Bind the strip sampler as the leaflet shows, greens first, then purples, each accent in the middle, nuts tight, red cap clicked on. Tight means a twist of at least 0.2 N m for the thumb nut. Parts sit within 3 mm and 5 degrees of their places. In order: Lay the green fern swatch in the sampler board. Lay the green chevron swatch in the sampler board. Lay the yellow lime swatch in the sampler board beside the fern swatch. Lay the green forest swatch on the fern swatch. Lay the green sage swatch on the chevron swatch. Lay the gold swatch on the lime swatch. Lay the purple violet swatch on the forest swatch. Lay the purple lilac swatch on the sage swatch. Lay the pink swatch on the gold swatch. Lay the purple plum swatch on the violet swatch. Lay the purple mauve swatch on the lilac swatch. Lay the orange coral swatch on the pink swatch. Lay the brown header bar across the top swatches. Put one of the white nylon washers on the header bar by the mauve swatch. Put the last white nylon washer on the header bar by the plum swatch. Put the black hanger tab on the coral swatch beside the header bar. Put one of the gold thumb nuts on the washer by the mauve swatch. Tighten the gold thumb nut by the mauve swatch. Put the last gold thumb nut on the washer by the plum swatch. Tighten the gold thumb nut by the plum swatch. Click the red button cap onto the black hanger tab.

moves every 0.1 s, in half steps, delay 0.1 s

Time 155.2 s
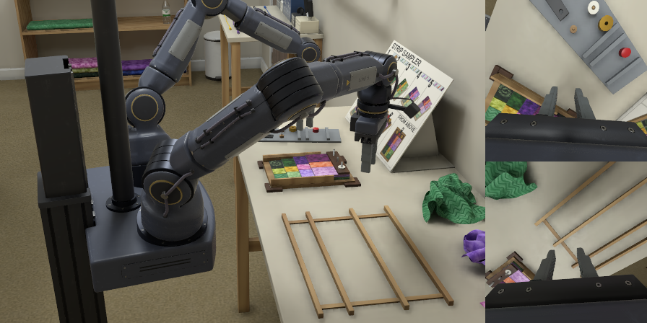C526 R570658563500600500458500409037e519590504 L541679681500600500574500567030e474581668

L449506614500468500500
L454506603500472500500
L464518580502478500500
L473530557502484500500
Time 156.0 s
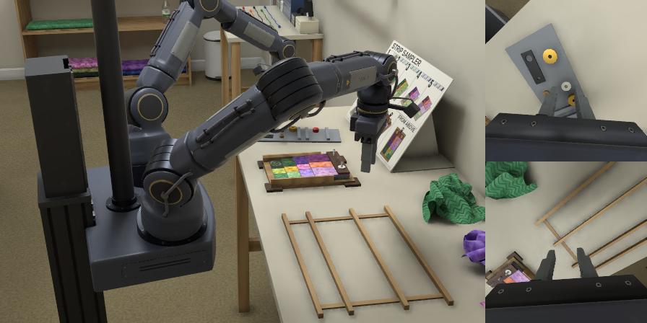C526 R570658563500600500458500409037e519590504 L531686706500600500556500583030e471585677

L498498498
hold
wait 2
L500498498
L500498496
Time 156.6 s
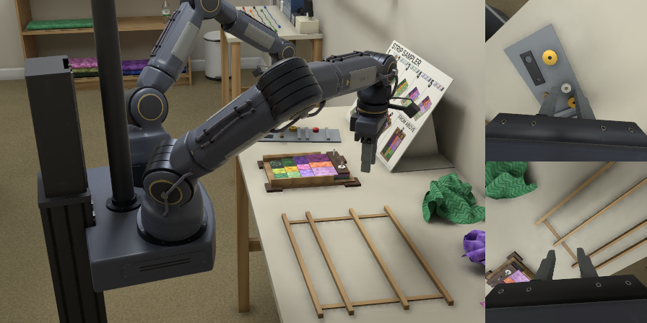C526 R570658563500600500458500409037e519590504 L531687706500600500556500583030e471585677

hold
hold
hold
L502512500
L502526500
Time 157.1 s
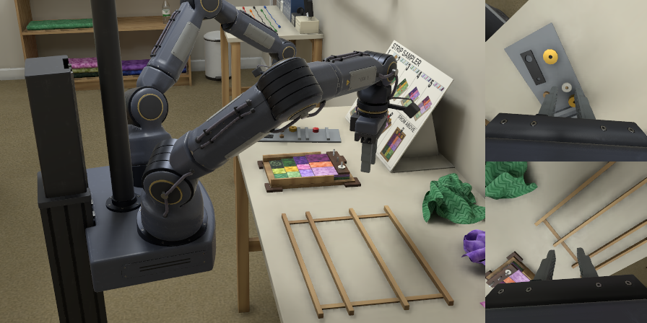C526 R570658563500600500458500409037e519590504 L531687706500600500556500583030e472585677

L502532500
L498524498500500500485
L498512498
hold
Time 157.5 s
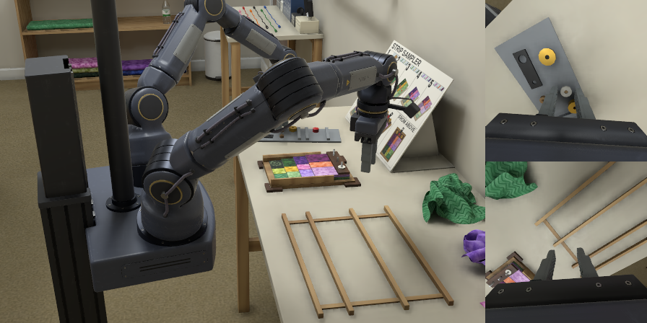C526 R570658563500600500458500409037e519590504 L531693706500600500556500583030e474588678

hold
hold
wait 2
L498484500
L500468498
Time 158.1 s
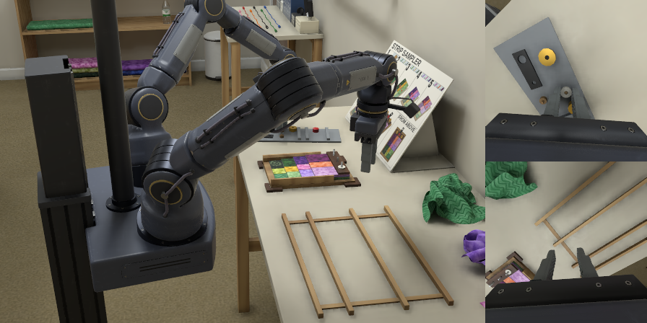C526 R570658563500600500458500409037e519590504 L531692706500600500556500583019e473587678

L501446494
L505436485
L522442458
L539460424
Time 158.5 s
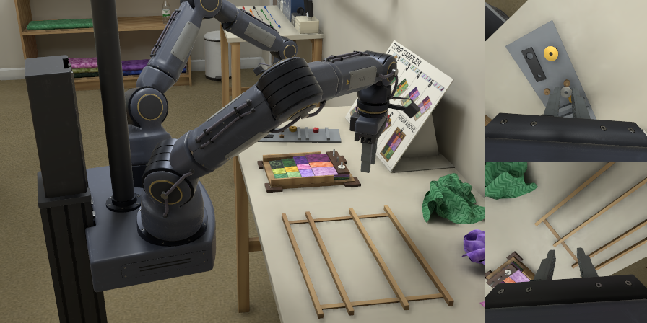C526 R570658563500600500458500409037e519590504 L533681702500600500556500583019e471583674

L552480398
L557494386
L559504384
L561504383
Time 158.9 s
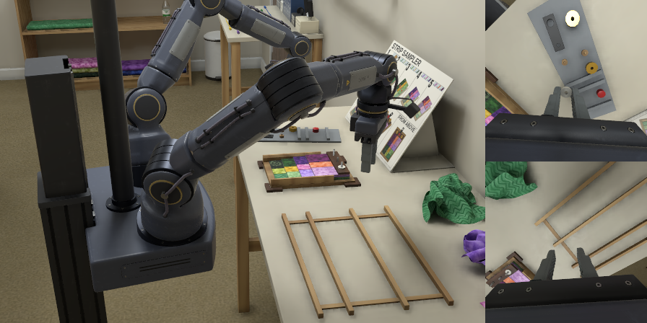C526 R570658563500600500458500409037e519590504 L543678683500600500556500583019e477582666

L559502386
L557502388
L552502398
L547502411
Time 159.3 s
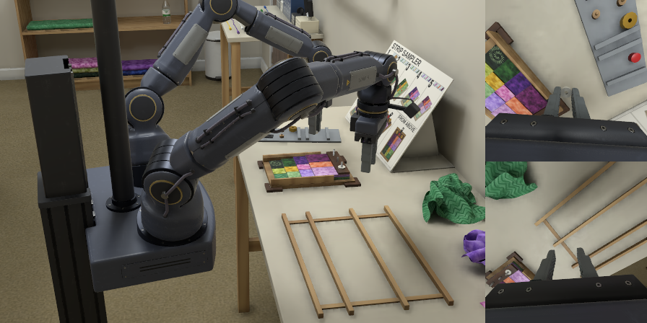C526 R570658563500600500458500409037e519590504 L555679660500600500556500583019e487585657

L537502426
L530502441
L518506460
L510510477
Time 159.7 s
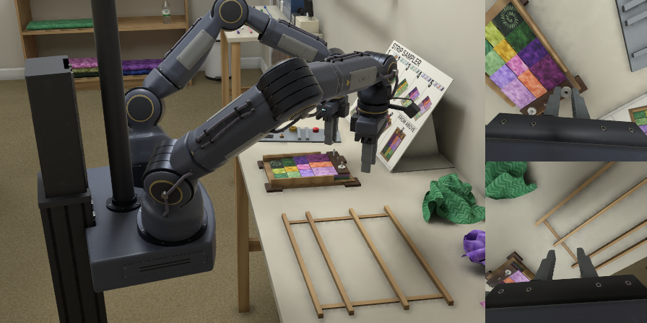C526 R570658563500600500458500409037e519589504 L563680645500600500556500583019e492588650

L503508492
hold
hold
hold
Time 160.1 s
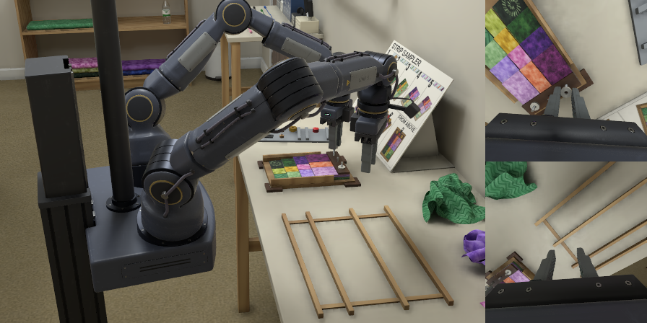C526 R570658563500600500458500409037e519589504 L564681644500600500556500583019e493589650

hold
hold
L496498502
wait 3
L498502500
L498506500
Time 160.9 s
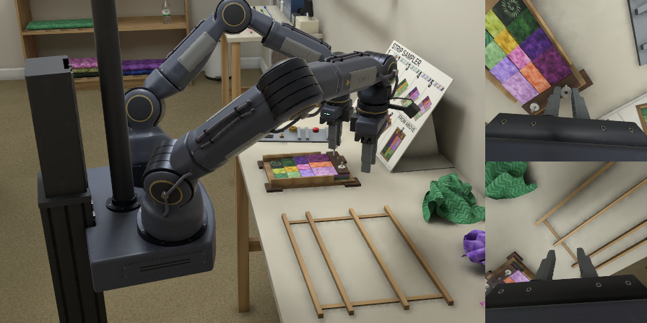C526 R570658563500600500458500409037e519590504 L564681644500600500556500583019e493589650

L498510500
L498512500
L498516500
L498520500
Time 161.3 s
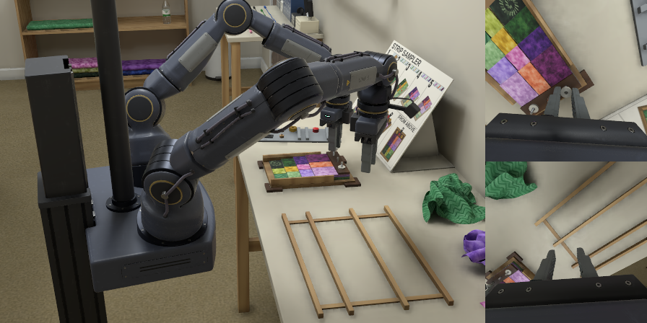C526 R570658563500600500458500409037e519590504 L564684644500600500556500583019e494590650

L498518500
L498514500500500500514
L498506500500500500507
hold
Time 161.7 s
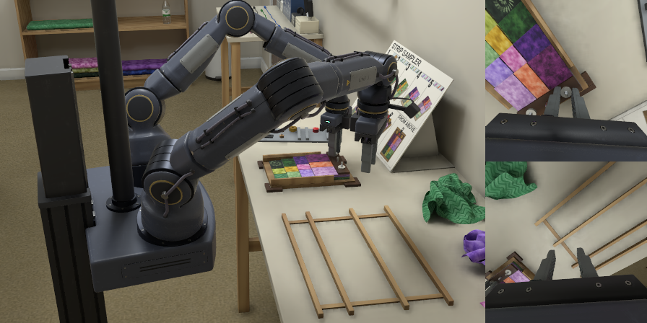C526 R570658563500600500458500409037e519590504 L564687644500600500556500583025e495591650

hold
hold
hold
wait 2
L498484500
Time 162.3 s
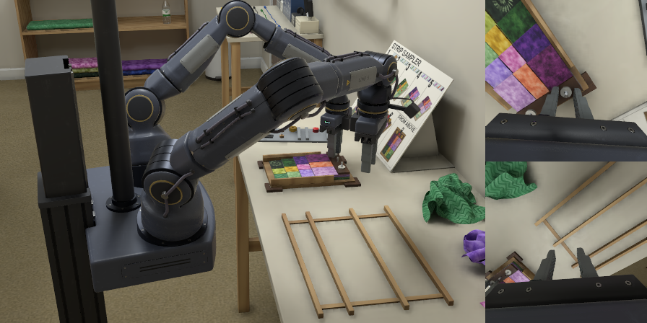C526 R570658563500600500458500409037e519590504 L564687644500600500556500583026e495591650

L496468502
L489446509500498498500
L478436522500494500506
L453454549500488500500
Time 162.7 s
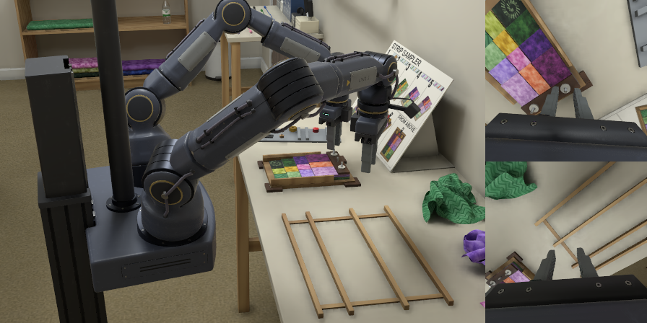C526 R570658563500600500458500409037e519589504 L562678646500600500554500584026e491586651

L429484575500482500500
L411502595500478500500
L409508597500476500500
L409510595500476500500
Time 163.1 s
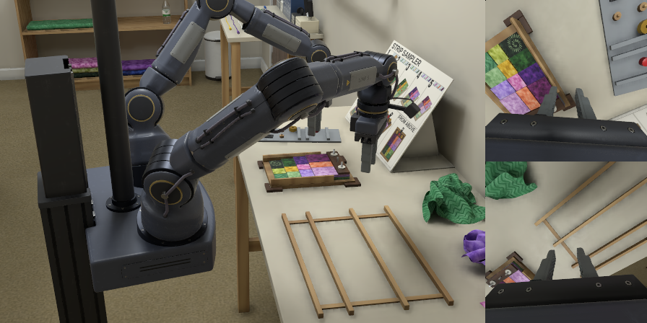C526 R570658563500600500458500409037e519590504 L547677663500600500542500591032e478579659

L409510595500476500500
L409510595500476500500
L413510593500478500500
L422510584500480502500
